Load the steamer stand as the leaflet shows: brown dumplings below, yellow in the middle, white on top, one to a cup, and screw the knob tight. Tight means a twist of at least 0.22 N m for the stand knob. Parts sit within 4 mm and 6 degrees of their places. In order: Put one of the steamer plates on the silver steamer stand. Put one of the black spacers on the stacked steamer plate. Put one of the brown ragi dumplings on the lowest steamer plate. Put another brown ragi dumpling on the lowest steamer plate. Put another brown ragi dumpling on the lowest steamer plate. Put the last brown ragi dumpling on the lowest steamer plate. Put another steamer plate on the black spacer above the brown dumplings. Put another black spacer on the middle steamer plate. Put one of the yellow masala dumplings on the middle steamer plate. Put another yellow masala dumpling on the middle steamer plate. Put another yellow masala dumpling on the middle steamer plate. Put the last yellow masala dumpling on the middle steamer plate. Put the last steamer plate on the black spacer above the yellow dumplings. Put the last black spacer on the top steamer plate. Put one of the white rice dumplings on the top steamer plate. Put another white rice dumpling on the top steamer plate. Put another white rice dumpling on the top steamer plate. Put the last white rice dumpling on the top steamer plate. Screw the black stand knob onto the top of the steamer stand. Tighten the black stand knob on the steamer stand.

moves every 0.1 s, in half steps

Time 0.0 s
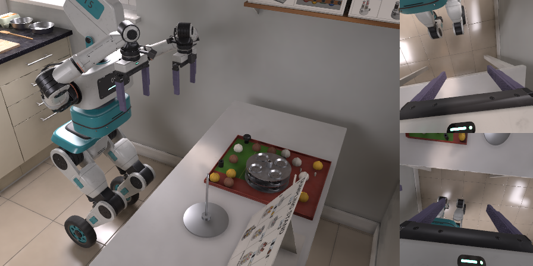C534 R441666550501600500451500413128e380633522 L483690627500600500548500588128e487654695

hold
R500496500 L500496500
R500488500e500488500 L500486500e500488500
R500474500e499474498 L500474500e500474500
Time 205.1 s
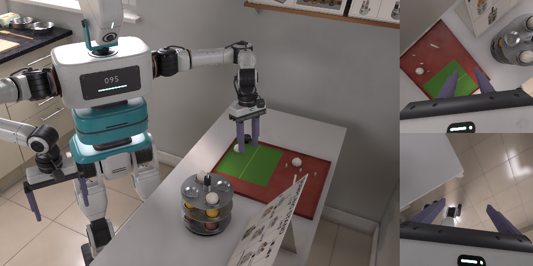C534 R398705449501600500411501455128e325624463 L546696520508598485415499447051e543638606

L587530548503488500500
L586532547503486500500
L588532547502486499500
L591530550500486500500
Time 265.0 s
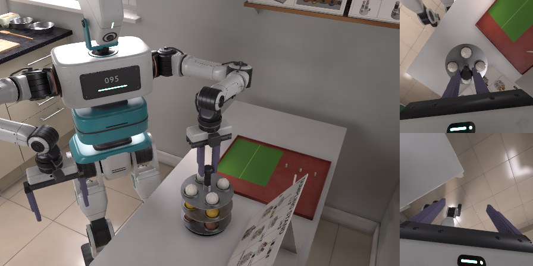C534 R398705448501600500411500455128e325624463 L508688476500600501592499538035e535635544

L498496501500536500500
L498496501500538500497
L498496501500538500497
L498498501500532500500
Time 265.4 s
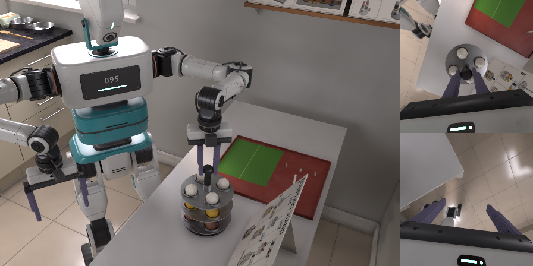C534 R398705448501600500411500455128e325624463 L508688476501600501599499511035e535635544

L498498501500526500497
L498498501500516500500
L498498501500506500497
hold
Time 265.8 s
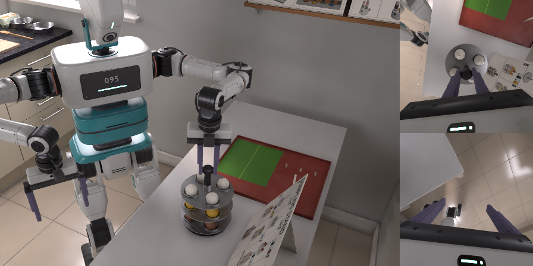C534 R398705448501600500411500455128e325624463 L508688476501600500600499498035e535635544

hold
L498498501500500500514
L498498501500500500513
hold
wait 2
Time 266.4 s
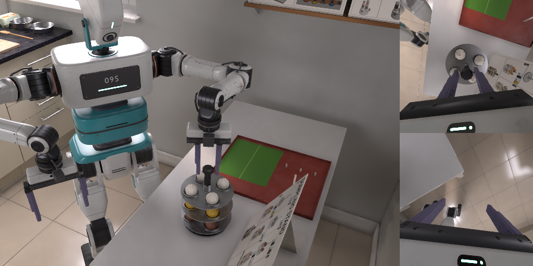C534 R398705449501600500411500455128e325624463 L508687477501600500600499497048e535635544

hold
L500500497500490500500
L500500497500476500500
L500500497500450500500
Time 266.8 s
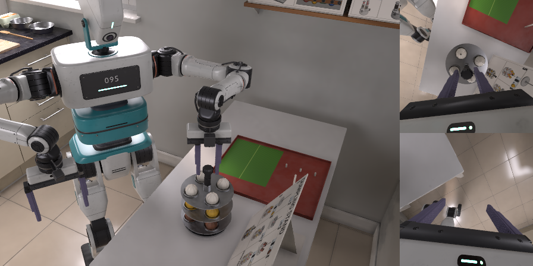C534 R398705449501600500411500455128e325624463 L508687476501600500599499511048e535635544

L502500499500418500500
L500500500500398500500e500492500
L500500500500392500500
L500500500500392500500
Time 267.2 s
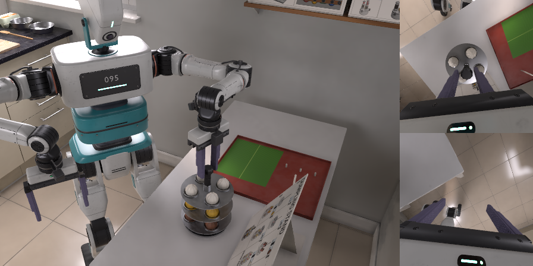C534 R398705449501600500411500455128e325624462 L507687476500600501564499577048e534634544

L501500502500392500500
L500498503500394500500
L498498501500394500500
L499500498500392500500
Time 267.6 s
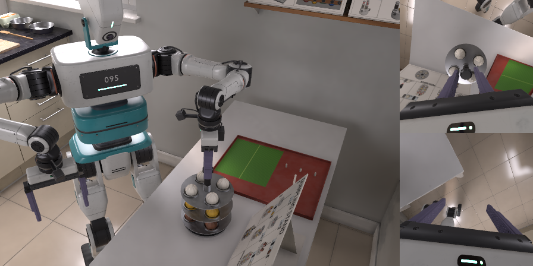C534 R398705449501600500411500455128e325624462 L507687476500600501488499599048e535634544

L499502498499392498500
L500502500499392498500e501492504
L501500502500392500500
L502498499500392500500
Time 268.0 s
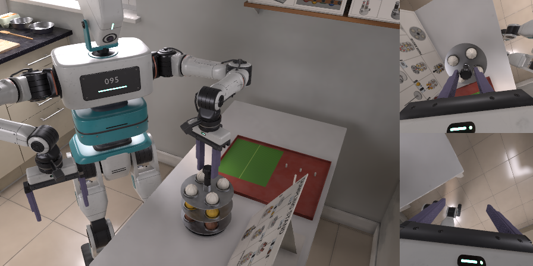C534 R398705448501600500411500455128e325625463 L508687475500600501419499559048e535633544

L499500498500394500500
L500502500500394500500
L501500502500392500500
L501500502499392498500
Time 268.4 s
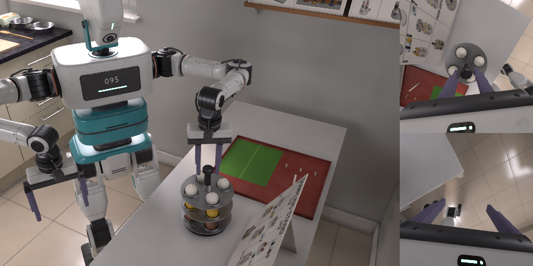C534 R398705448501600500411500455128e325625463 L508687475499600500402500481048e535633544

L500500500499392498500
L500500500500392500500
L500500500500392500500
L500500500500394500500e501490502
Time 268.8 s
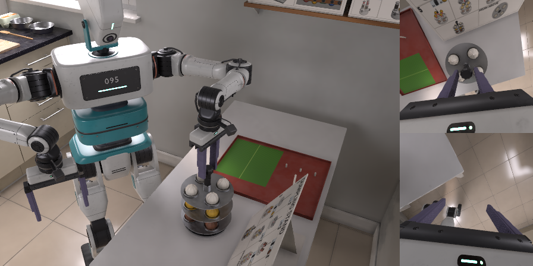C534 R398705449501600500411500455128e325625463 L508687476500600500447500415048e535632545

L499500498500394500500
L500500500500392500500
L500502500500392500500
L502500499500392500500
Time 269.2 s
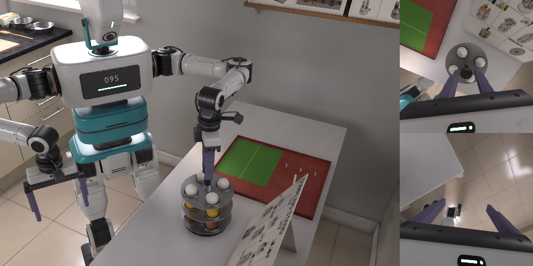C534 R398705449501600500411500455128e325624462 L508687476500600500525500403048e535631545

L500498500500392500500
L500498500500408500500
L500500500500438500500
L500500500500466500500
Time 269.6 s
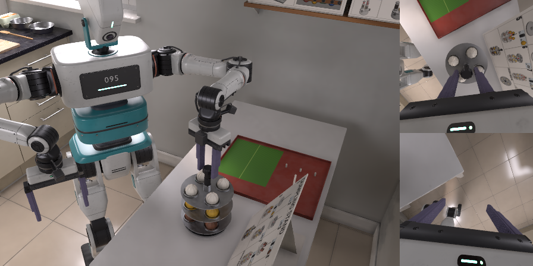C534 R398705449501600500411500455128e325624462 L508687476500600500573500432048e535631545

L500500500500486500500
hold
hold
L500500500500500500497
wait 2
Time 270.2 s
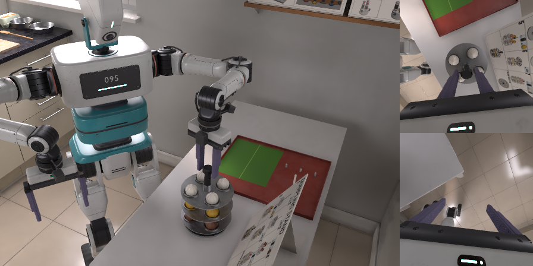C534 R398705449501600500411500455128e325624462 L508687476500600500578499437048e535631545

L500500500500500500497
L500500500500500500497
hold
L500500500500500500497
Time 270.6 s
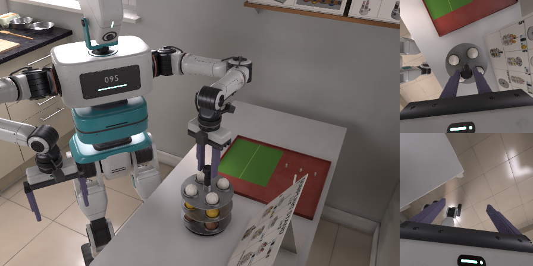C534 R398705449501600500411500455128e325624462 L508687476500600500578499437039e535631545

hold
L500500500500500500497
hold
L498500501500500500497
hold
L498500501500500500497
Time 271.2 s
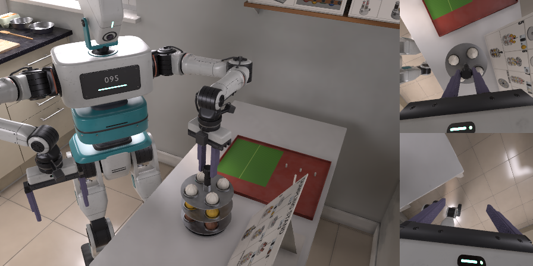C534 R398705448501600500411500455128e325624462 L508687476500600499578499437035e535631545

L498500501500502500497
L498500501500502500497
L498500501500500500497
L498500501500500500497
L498500501500504500497
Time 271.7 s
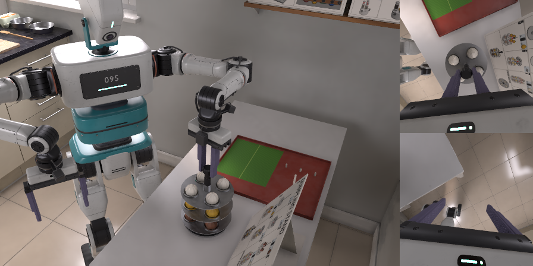C534 R398705448501600500411500455128e325624462 L508687476500600499577499436035e535631545

L498500501500512500497
L498502501500522500497
L498502501500532500497
L498502501502536499500
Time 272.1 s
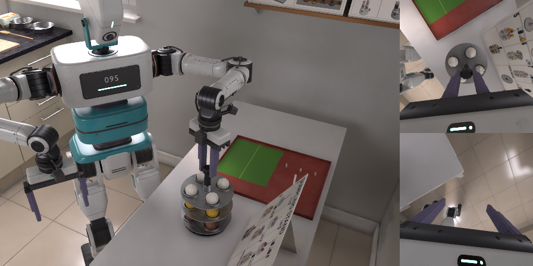C534 R398705449501600500411500455128e325624462 L508687476500600499566499425035e535631545

L498502501502538499497
L498502501500540500500
L500502503501540502500
L500502503501538502500
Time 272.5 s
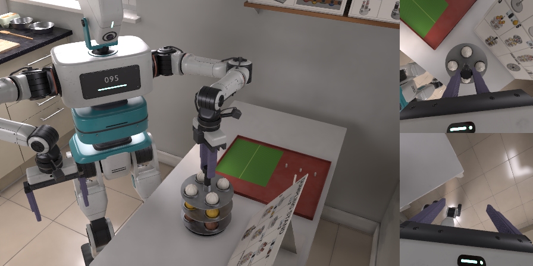C534 R398705449501600500411500455128e325624462 L508687476501600500542499409035e535631545

L500502503500538500500
L500502503500538500500
L500500503500538500500
L500500503500540500500e500494503
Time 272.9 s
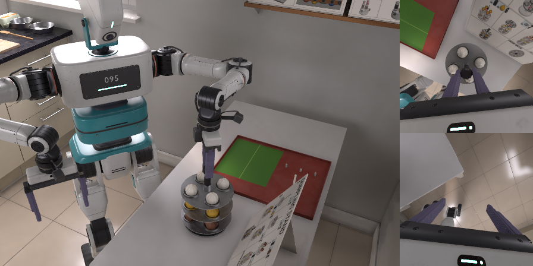C534 R398705448501600500411500455128e325624462 L508687476500600499515499401035e535632545

L498500504500540500500
L498500504500538500500
L498500504501538502500
L498500504501538502500
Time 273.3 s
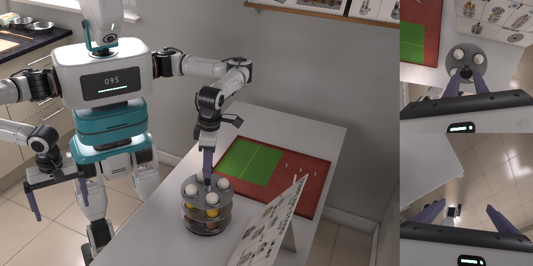C534 R398705448501600500411500455128e325625463 L508687476500600499485499401035e535631545

L500500503500538500500
L500500503500540500500
L500500503500540500500
L500500503500538500500
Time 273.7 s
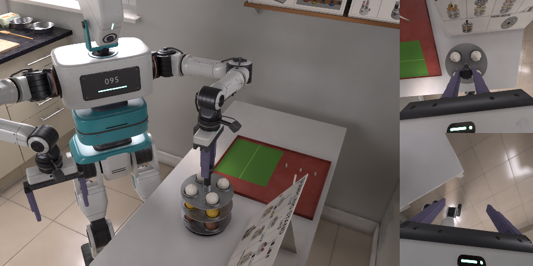C534 R398705448501600500411501455128e325625463 L508687476500600499457499410035e535632545

L500500503500538500500
L500500503502538499500
L500500503502538499500
L500500503501540502500
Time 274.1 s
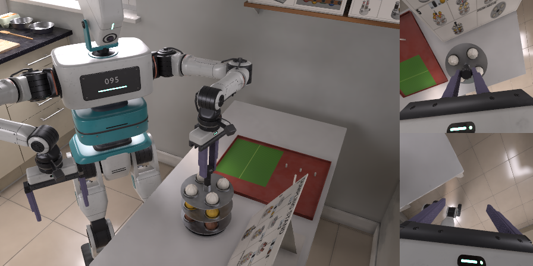C534 R398705448501600500411500455128e325625463 L508687475500600499433500425035e535632545

L500500503501540502500
L500500503500538500500
L500500503500538500500
L500500503500538500500
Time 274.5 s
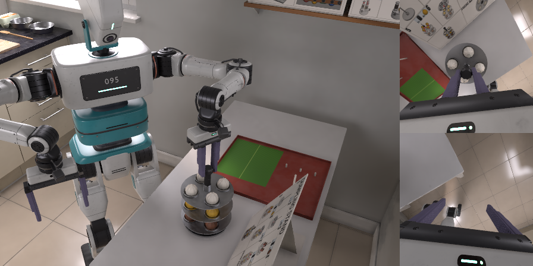C534 R398705448501600500411500455128e325625463 L508687475500600499415499448035e535632545

L500500503502538499500
L501500504502538499500
L501500504500540500500
L501500504500540500500
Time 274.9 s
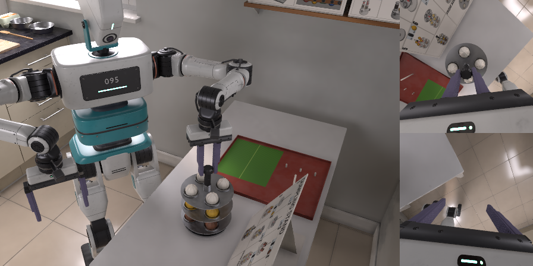C534 R398705448501600500411501455128e325625463 L508687475500600499403500475035e535633545

L501500504503538500500
L501500504503538500500
L501500504500538500500
L501500504500538500500
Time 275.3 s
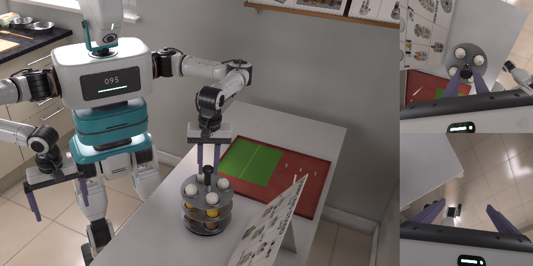C534 R398705448501600500411501455128e325625463 L508687475500600500400500504035e535633545

L501500504502538499500
L501500504502538499500e500494500
L501500504502538499500
L501500504502540499500
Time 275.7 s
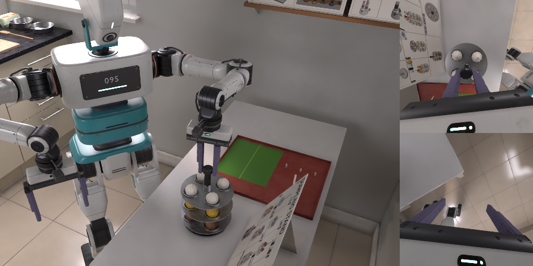C534 R398705448501600500411501455128e325624463 L508687475500600500404500528035e535633545

L501500504502540499500
L501500504502538499500
L501500504502538499500
L501500504500538500500
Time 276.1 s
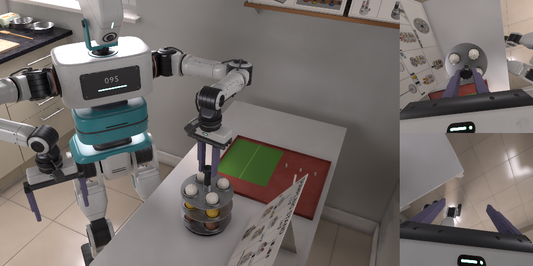C534 R398705448501600500411501455128e325624463 L508687475500600500419500558035e535633545

L500500503500538500500
L500500503502538499500
L500500503502540499500
L500498503502540499500
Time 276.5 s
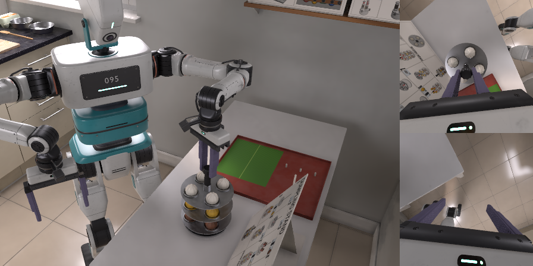C534 R398705448501600500411500455128e325624463 L508687475500600500439500579035e535634545

L500498503500538500500
L500498503501538502500
L500498503501538502500
L500498503500538500500
